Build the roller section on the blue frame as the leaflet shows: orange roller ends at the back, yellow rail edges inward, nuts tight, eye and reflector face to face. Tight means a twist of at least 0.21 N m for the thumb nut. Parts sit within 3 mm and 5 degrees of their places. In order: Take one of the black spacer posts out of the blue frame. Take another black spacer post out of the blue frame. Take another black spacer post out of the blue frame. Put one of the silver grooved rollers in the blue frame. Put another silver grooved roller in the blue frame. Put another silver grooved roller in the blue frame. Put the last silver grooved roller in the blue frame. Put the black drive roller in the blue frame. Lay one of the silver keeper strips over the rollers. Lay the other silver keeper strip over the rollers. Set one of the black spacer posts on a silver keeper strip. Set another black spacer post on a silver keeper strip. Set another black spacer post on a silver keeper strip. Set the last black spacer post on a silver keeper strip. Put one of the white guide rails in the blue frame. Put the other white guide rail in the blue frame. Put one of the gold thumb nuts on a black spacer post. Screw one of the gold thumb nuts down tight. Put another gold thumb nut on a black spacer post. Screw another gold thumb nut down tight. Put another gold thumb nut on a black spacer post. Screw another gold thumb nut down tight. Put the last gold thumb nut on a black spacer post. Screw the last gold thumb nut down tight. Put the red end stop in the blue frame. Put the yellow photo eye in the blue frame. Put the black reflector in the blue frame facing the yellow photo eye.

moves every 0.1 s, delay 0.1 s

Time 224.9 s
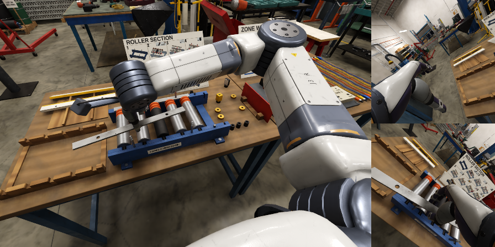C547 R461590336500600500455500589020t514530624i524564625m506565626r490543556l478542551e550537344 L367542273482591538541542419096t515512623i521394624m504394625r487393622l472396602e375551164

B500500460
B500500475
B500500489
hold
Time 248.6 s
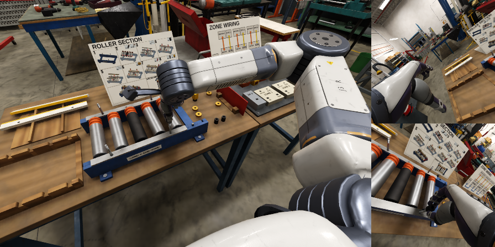C546 R485594349500600500480500598012t515531624i524559625m506557625r490543556l478542551e573541341 L367542273482591538541542419096t515512623i521394624m504394625r487393622l472396602e375551165

hold
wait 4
R500501499
R500502498
R500504498
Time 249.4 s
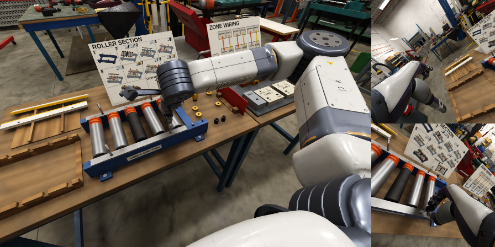C546 R485595349500600500480500598012t515531624i524559626m506557625r490543556l478542551e573541341 L367542273482591538541542419096t515512623i521394624m504394625r487393622l472396602e375551165

R500504499
R501504499
R501504499
R500504500
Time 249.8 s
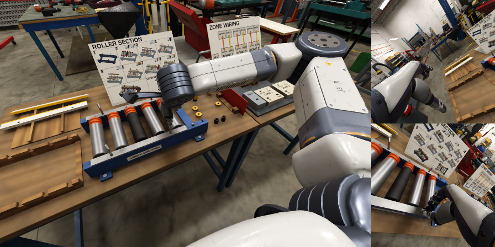C546 R485596348500600500480500598012t515531624i524559626m506557625r490543556l478542551e573542341 L367542273482591538541542419096t515512623i521394624m504394625r487393622l472396602e375551165

R499504500
R499503500
R499503500
hold
